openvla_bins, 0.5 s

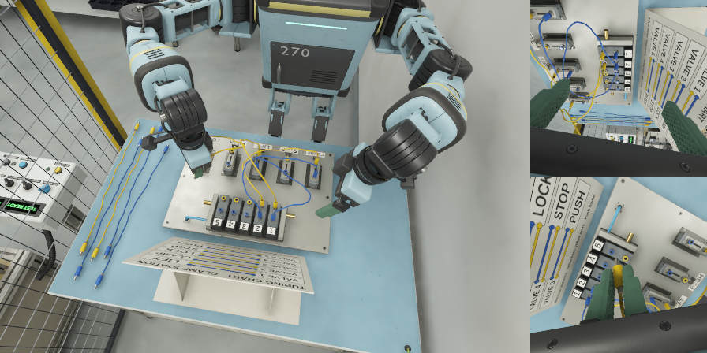R -172 -16 745, -7 53 84, -49 -75 43, 11. L 143 30 643, -36 35 86, -40 78 -48, 110. Base. Camera 911, 1 -51 -86

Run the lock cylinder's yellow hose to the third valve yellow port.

199 155 144 154 196 127 1 128 128 128 128 128 128 254 128 128 128
